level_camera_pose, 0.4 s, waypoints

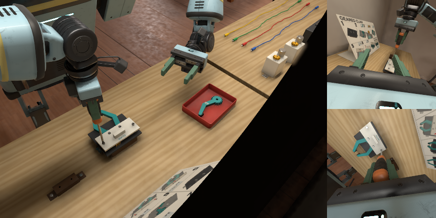R -170 483 437, 0 100 0, 40 0 -92, 29. L 45 488 587, -48 0 -88, -88 0 48, 66. Base. Camera 688, 1 74 68, 100 -2 0
R458621359500600500540500408029 L511622397452500412412500548066 B500500500

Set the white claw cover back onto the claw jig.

R458621360500600500457500410000
